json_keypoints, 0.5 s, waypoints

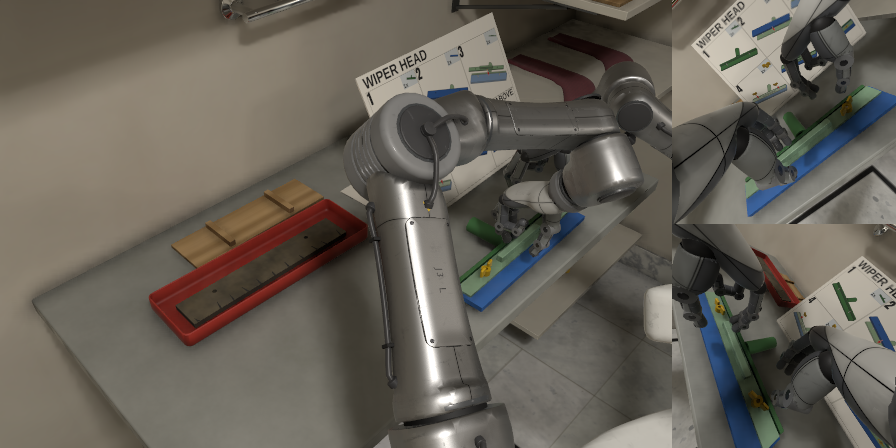R 664 -158 72, -1 0 -100, 40 91 0, 32, tips 15 27 134, 26 75 135, 7 75 136, -11 44 71. L 555 -78 68, 0 1 -100, -91 -41 -1, 33, tips 15 -26 134, 25 -75 136, 7 -76 136, -11 -43 71. Base. Camera -143 410 752, 76 -18 -63, -25 -97 -2
{"right": {"points": [664.9, -158.4, 192.2, 653.6, -182.1, 72.2, 674.7, -134.1, 72.2], "thumb": [14.6, 26.5, 134.3], "index": [25.7, 75.2, 135.5], "middle": [7.0, 75.0, 135.6], "ring": [-10.6, 43.9, 71.4]}, "left": {"points": [554.1, -79.0, 187.7, 530.5, -89.3, 67.6, 578.7, -67.3, 67.9], "thumb": [14.6, -26.5, 134.3], "index": [25.4, -75.4, 135.9], "middle": [6.7, -75.9, 135.6], "ring": [-10.7, -43.2, 71.0]}, "base": [0.0, 0.0, 0.000]}

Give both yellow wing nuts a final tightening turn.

{"right": {"points": [645.6, -179.5, 192.5, 627.5, -200.0, 72.7, 662.1, -159.4, 72.4], "thumb": [14.2, 25.8, 134.4], "index": [25.6, 75.4, 135.7], "middle": [7.0, 75.3, 135.7], "ring": [-10.5, 43.9, 71.5]}, "left": {"points": [542.3, -12.2, 192.6, 521.5, -29.1, 72.5, 563.2, 5.0, 72.6], "thumb": [14.4, -25.8, 134.4], "index": [25.4, -75.7, 136.0], "middle": [6.7, -76.3, 135.6], "ring": [-10.7, -43.2, 71.1]}, "base": [-0.1, 0.1, 0.000]}
